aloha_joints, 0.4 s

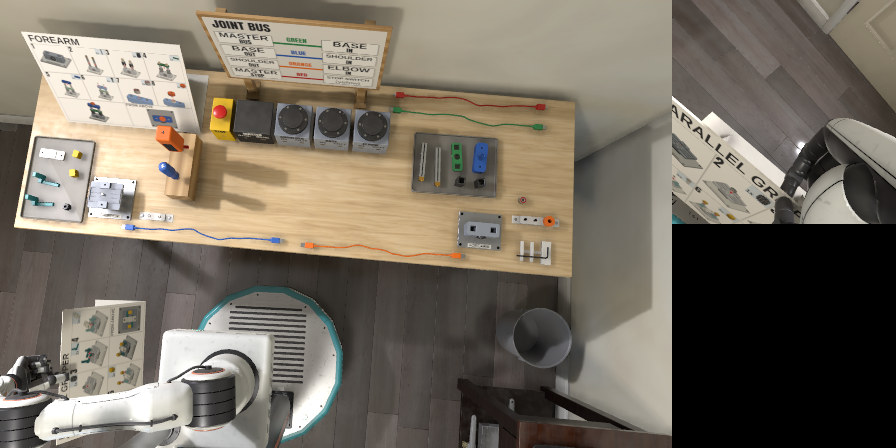R joints -95 60 81 -18 44 -8, 5 570 673, 12 -58 -80, -5 81 -59, 0, tips 25 58 154, 26 77 157, 9 64 89, -14 61 79, -31 60 72. Torso joints 526. Base. Camera 319 -272 2205, 14 1 -99, 5 -100 0
[-1.664, 1.047, 1.414, -0.311, 0.776, -0.138, 0.00, 0.025, 0.058, 0.154, 0.026, 0.077, 0.157, 0.009, 0.064, 0.089, -0.014, 0.061, 0.079, -0.031, 0.060, 0.072, 0.526, 0.000, 0.000, 0.000]

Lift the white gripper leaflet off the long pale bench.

[-1.658, 1.279, 1.312, -0.262, 0.556, -0.049, 0.00, 0.028, 0.079, 0.142, 0.031, 0.056, 0.143, 0.009, 0.064, 0.089, -0.014, 0.061, 0.079, -0.031, 0.060, 0.072, 0.526, 0.000, 0.000, 0.000]
